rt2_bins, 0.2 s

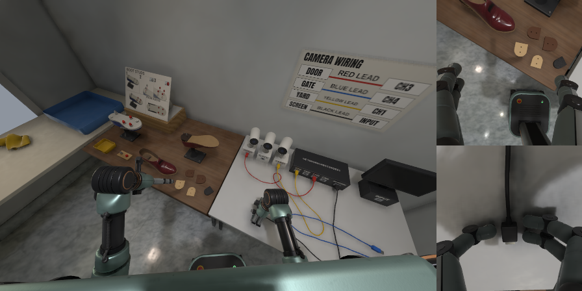R 343 -211 2, 6 10 -99, -88 48 0, 32, tips 0 -25 130, 12 24 131, -12 24 131. L 421 249 235, 42 0 -91, 0 -100 0, 126, tips 0 75 145, 12 -74 147, -12 -74 147. Base. Camera 130 -4 786, 65 -4 -76, -6 -100 0

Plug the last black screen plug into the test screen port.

0 128 128 126 128 128 128 190 128 128 128 128 128 128 128 128 128 128 128 128 128 128 128 0 128 128 128 128 128 128 128 128 128 128 128 128
